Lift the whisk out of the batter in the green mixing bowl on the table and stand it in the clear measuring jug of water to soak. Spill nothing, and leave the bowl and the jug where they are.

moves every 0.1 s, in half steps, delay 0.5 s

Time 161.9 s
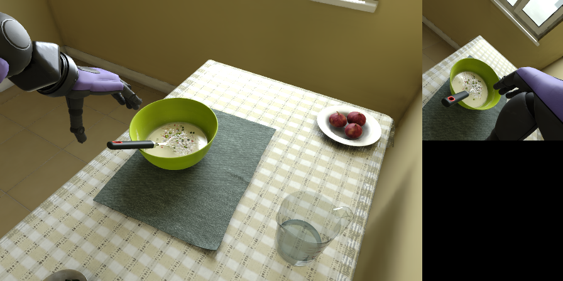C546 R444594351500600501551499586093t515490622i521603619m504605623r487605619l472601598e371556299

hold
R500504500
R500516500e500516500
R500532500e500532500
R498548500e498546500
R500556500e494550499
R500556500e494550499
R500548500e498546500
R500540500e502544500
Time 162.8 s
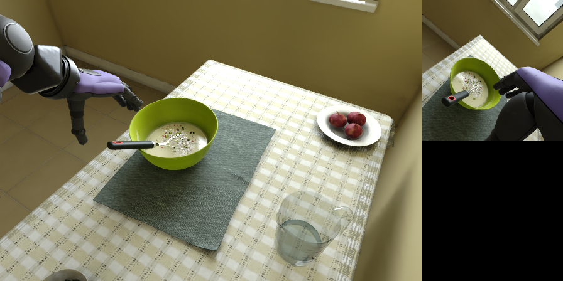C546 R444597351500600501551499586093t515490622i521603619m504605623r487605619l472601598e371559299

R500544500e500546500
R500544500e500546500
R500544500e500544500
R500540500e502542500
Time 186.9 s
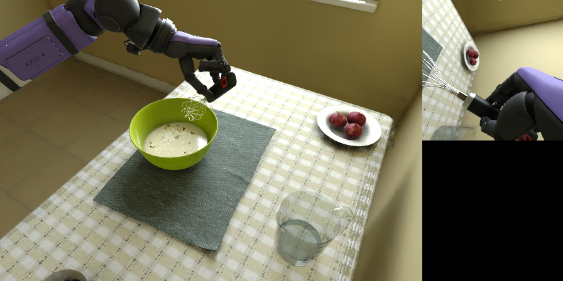C546 R497593370543577453580492560014t516531622i524561623m507560623r492529564l483531556e387580352

R484500470 B518499500
R484498472 B517500500
R483500474 B516500500
R483500476 B515500500
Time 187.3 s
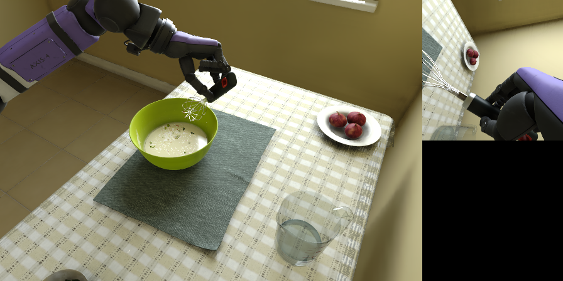C546 R497593370543577453579492560014t516531622i524561623m507560623r492529564l483531556e387583355

R488500472 B515500500
R485500476 B515500500
R487500478 B514499500
R489500478 B513500500
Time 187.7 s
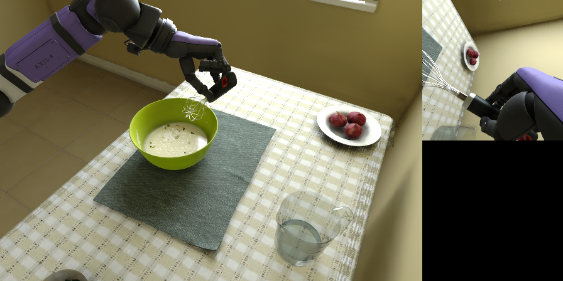C546 R497593371543577453580493560014t516531622i524561623m507560623r492529564l483531556e388586358

R487502480 B512500500
R487500480 B511500500
R492498481 B510500500
R490500485 B510500500
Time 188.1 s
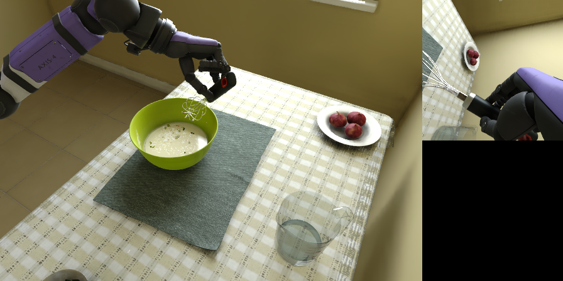C546 R498593370543577453580493560014t516531622i524561623m507560623r492529564l483531556e389588360

R492500487 B509500500
R494498487 B508500500
R493500489 B506500500
R495502491 B505500500
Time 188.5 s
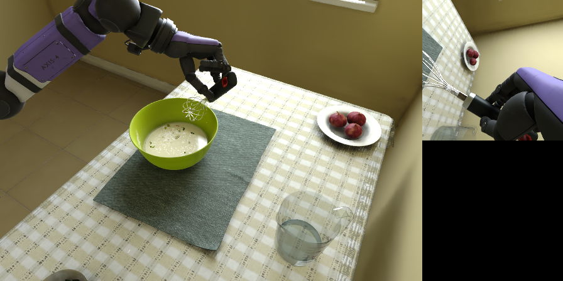C546 R498593370543577453580493560014t516531622i524561623m507560623r492529564l483531556e389589362

R495500493 B504500500
R495500495 B503500500
R499498496 B502500500
hold
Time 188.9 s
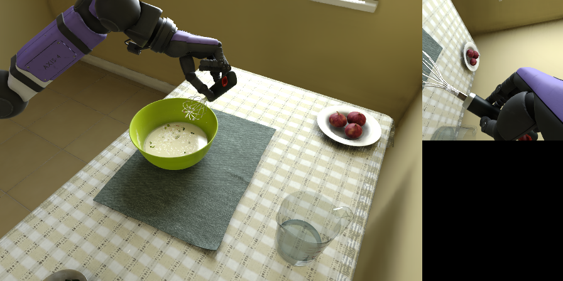C546 R498593371543577453580493560014t516531622i524561623m507560623r492529564l483531556e390590364

hold
hold
R506494487498502498500
R516486474495504493500
